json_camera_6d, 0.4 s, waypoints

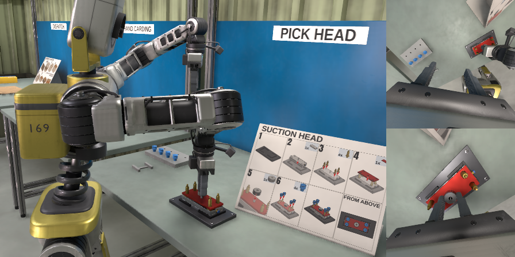R 29 196 1108, -4 96 27, 19 27 -94, 28. L 5 -151 1239, -3 96 27, -7 27 -96, 68. Base. Camera 563, 3 -96 -27
{"right": {"position": [0.029, 0.196, 1.108], "rotation": [0.982, -0.016, 0.191, 0.188, 0.274, -0.943], "gripper": 0.028}, "left": {"position": [0.005, -0.151, 1.239], "rotation": [0.997, 0.050, -0.062, -0.073, 0.269, -0.960], "gripper": 0.068}, "base": [0.000, 0.000, 0.000]}

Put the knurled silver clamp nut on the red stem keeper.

{"right": {"position": [0.028, 0.202, 1.110], "rotation": [0.981, -0.016, 0.192, 0.189, 0.272, -0.944], "gripper": 0.018}, "left": {"position": [0.006, -0.151, 1.239], "rotation": [0.997, 0.050, -0.062, -0.073, 0.269, -0.960], "gripper": 0.068}, "base": [0.000, 0.000, 0.000]}
